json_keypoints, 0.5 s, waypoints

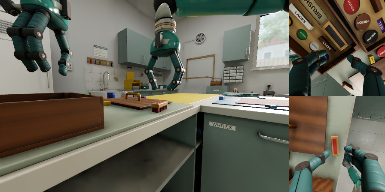R 510 -116 948, 2 2 -100, -66 -75 -3, 37, tips 0 -28 146, 12 26 146, -12 26 146. L 453 151 988, 0 0 -100, 100 -7 0, 52, tips 0 35 146, 12 -34 147, -12 -34 147. Base. Camera 183 -13 944, 99 -14 -9, -14 -99 0
{"right": {"points": [507.6, -118.2, 1068.1, 528.4, -94.5, 948.9, 491.2, -137.2, 947.4], "thumb": [0.0, -27.6, 145.7], "index": [11.5, 26.4, 146.4], "middle": [-11.5, 26.0, 146.2]}, "left": {"points": [453.0, 151.3, 1108.1, 488.2, 148.7, 988.0, 416.8, 153.8, 988.2], "thumb": [0.0, 34.9, 145.6], "index": [11.5, -33.8, 146.8], "middle": [-11.5, -33.7, 146.9]}, "base": [0.0, 0.0, 0.000]}

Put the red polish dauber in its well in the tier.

{"right": {"points": [510.8, -112.9, 1016.5, 531.5, -88.1, 897.6, 494.9, -131.0, 895.7], "thumb": [0.0, -27.4, 145.7], "index": [11.5, 25.7, 146.3], "middle": [-11.5, 26.0, 146.1]}, "left": {"points": [453.2, 151.5, 1107.9, 488.4, 148.8, 987.8, 417.1, 153.9, 988.1], "thumb": [0.0, 34.7, 145.5], "index": [11.5, -33.9, 146.7], "middle": [-11.5, -33.8, 146.8]}, "base": [0.0, 0.1, 0.000]}
